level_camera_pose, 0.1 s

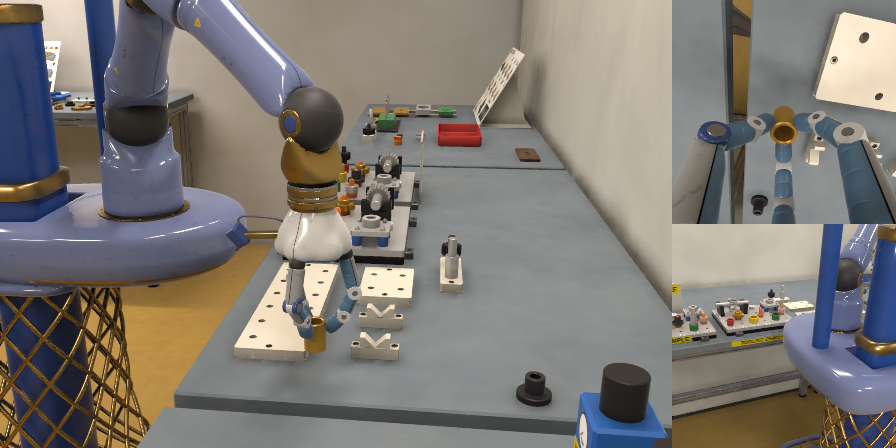R -29 383 817, 0 100 0, 47 0 88, 22, tips 0 -19 146, 16 10 146, -17 9 146. Base. Camera 446, 0 30 95, 100 1 0
R493596454500600500547500588022t500500500i500500500m500500500 B500500500

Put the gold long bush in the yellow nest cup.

R493590455500600500547500588007t500516492i480488488m519489489
